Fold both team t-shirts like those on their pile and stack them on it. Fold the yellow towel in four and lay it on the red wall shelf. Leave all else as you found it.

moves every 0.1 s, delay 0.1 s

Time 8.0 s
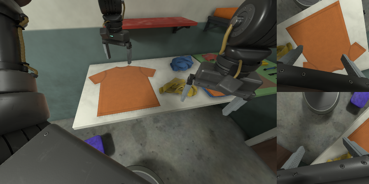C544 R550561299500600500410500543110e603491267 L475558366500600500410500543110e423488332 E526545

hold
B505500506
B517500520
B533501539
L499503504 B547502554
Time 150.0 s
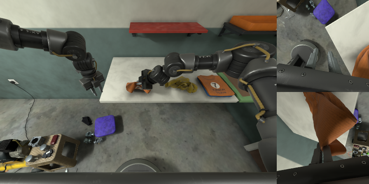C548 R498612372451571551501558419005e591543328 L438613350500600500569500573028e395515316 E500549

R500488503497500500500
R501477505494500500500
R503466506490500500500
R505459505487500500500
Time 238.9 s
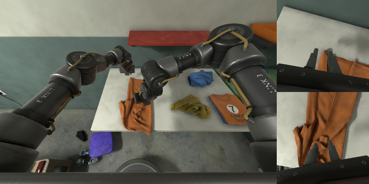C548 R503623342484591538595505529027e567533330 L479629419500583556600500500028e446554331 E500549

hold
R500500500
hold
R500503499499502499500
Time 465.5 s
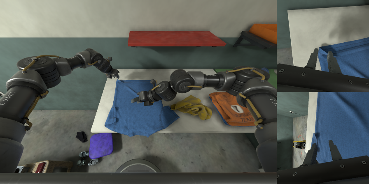C548 R492621338433570524574560530034e602564323 L454632411518585549594500465027e407556328 E500549

R464515464488513504500 L500504499500484500500
R466514466488512504500e458516509 L500504500500486500500
R472511472491510503500e464511508 L500503500500489501500
R480509479493507502500 L500502500500492501500
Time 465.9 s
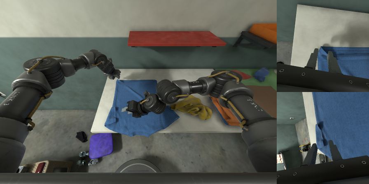C548 R479626324433571524574567507034e587570327 L454633411508585551599499485027e410557329 E500549

R490505489 L500500500500495500500
hold
hold
hold
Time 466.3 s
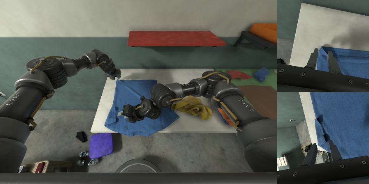C548 R475628320434571524573568501034e580572328 L454633411505585552600500491027e412558329 E500549

R499500500 L507501497501502500503
R498501500500500498503 L515502493501503500507
R496502500501500497500 L526503488502505500500
R494502501502499495500 L532504485502507500505
R492503500502499494496 L535507484503509500500
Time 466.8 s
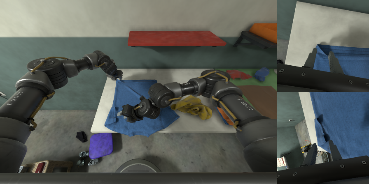C548 R474628320435572524575567501036e578571329 L459634408507585553599500487034e413559329 E500549

R491503500502499494500 L535509486503509499503
R492503500501499494500 L531511489502506499500
R493504500501499494500 L528511493
R493504500502499494500 L526512495500501500500
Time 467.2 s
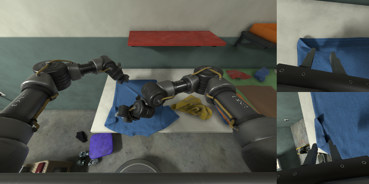C548 R471629321440576525579561504032e569567330 L472637403513583555597500477042e416562329 E500549

R492504499502499494497 L524512498500500500504
R490505499502498492507 L518510502
R489506499502498491500 L512506508
R491506500502498492500 L505503514
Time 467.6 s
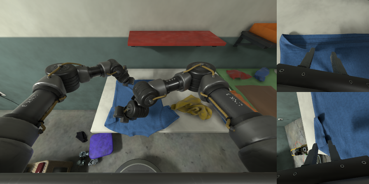C548 R468631320447581526584554507029e559563331 L481641402513583555597500476046e423565330 E500549

R494505500502498493500 L502501517
R496504502502498494500 L500500519
R496503502502498494503 L498499519500500500503
R496504500502499494500 L496498519
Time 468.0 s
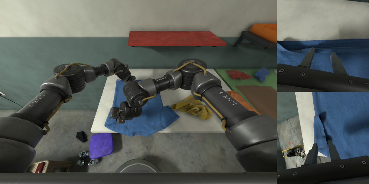C548 R465633321454585527589545510029e550560330 L483642408513583554597500476046e430566330 E500549

R497504500502499494495 L493499518501500500493
R496504499501499494500 L489500515500499500500
R497504500501498494500 L484501511500498500490
R497504500501498495500 L480500507499497500493
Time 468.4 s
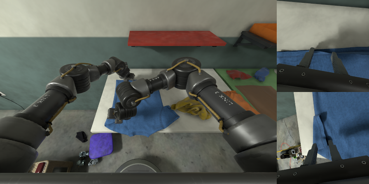C548 R464635321461588528592537513030e543558329 L480642415513583555597500477046e435566331 E500549

R497503501501499496500 L476500503499495501495
R497503501501499497500 L473500501498494501500
R498503500501499497500 L472501499498494500500
R499503500 L472501498499494500500
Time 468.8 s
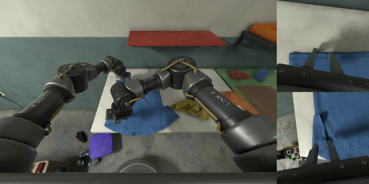C548 R462636321465589528594532515027e539557328 L472642417510584554598500482034e432566331 E500549

R499502499501500499503 L474501497499494500495
R499502500 L476500496499494500500
L477499495498494500500
R500501500500500500497 L481499496499495501497
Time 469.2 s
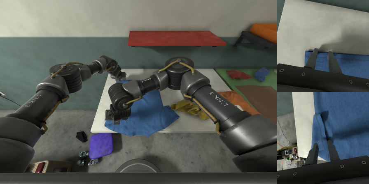C548 R462637321467590529594530516029e537557328 L462643416506585553600500490029e425565330 E500549

L487500497499496501500
L493501498
hold
hold
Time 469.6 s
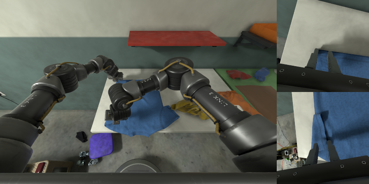C548 R462637321467590529594530516026e537557328 L456643415502585552600500496026e421565330 E500549

hold
L500499500500500500505
hold
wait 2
R501502500 L499500499500500500497
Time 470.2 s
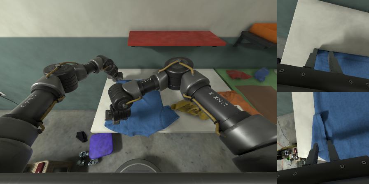C548 R462637321467590529594530516026e537557328 L455643415502585552600500496031e421565330 E500549

R501505500 L498500497500500500496
R500507499 L497499496
R499508499 L497499497
R498508499 L498501498
